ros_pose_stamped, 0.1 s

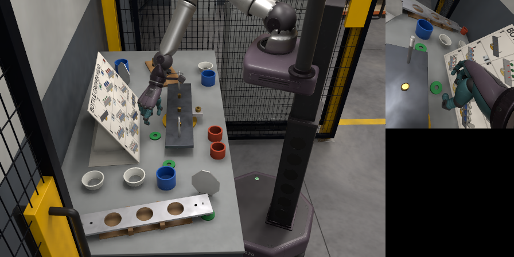R 464 255 90, -1 0 -100, 14 99 0, 37, tips 15 11 113, 15 83 115, 6 43 75, -10 41 66, -21 39 60. Base. Camera -118 1324 1033, 28 -72 -63, -93 -36 0
pose: {position: {x: 0.4644, y: 0.2549, z: 0.0897}, orientation: {x: -0.072, y: -0.997, z: 0.000, w: 0.005}}
gripper: {position: 0.0370}
thumb: {thumb_x: 0.0153, thumb_y: 0.0109, thumb_z: 0.1135}
index: {index_x: 0.0149, index_y: 0.0826, index_z: 0.1146}
middle: {middle_x: 0.0059, middle_y: 0.0433, middle_z: 0.0745}
ring: {ring_x: -0.0099, ring_y: 0.0406, ring_z: 0.0661}
little: {little_x: -0.0214, little_y: 0.0389, little_z: 0.0597}
base: {forward: 0.0000, left: 0.0000, turn_left: 0.000}

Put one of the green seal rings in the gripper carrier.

pose: {position: {x: 0.4650, y: 0.2543, z: 0.0509}, orientation: {x: -0.070, y: -0.998, z: -0.001, w: 0.001}}
gripper: {position: 0.0373}
thumb: {thumb_x: 0.0153, thumb_y: 0.0107, thumb_z: 0.1134}
middle: {middle_x: 0.0060, middle_y: 0.0432, middle_z: 0.0745}
ring: {ring_x: -0.0099, ring_y: 0.0406, ring_z: 0.0666}
little: {little_x: -0.0212, little_y: 0.0390, little_z: 0.0604}
